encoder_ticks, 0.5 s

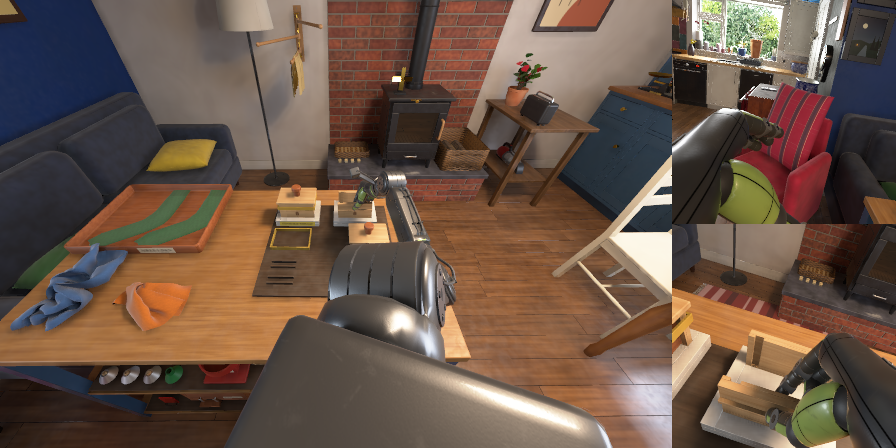R joints -23 34 71 87 43 -65 24, 198 -746 99, 40 7 -91, 25 -97 3, 2, tips 15 34 124, 16 56 125, 7 46 63, -11 43 56, -22 42 51. L joints 17 28 -6 142 6 -80 76, 488 221 338, 71 -42 -56, -67 -64 -38, 96, tips 15 12 123, 21 -106 124, 4 -106 125, -13 -107 122, -28 -104 102. Torso joints 468. Base. Head -71 43. Camera 47 -80 642, 23 -69 -69, -95 -32 0
1789,2435,2860,3036,2533,1308,2316,2,15,34,124,16,56,125,7,46,63,-11,43,56,-22,42,51,2247,2366,1984,3659,2121,1141,2911,96,15,12,123,21,-106,124,4,-106,125,-13,-107,122,-28,-104,102,468,0,0,2048,1236,2539

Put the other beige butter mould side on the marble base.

1790,2430,2869,3025,2552,1316,2302,0,18,46,121,18,45,121,7,45,63,-10,42,56,-22,41,51,2247,2366,1984,3659,2121,1141,2911,96,15,12,123,21,-106,124,4,-106,125,-13,-107,122,-28,-104,102,468,0,0,2048,1237,2539
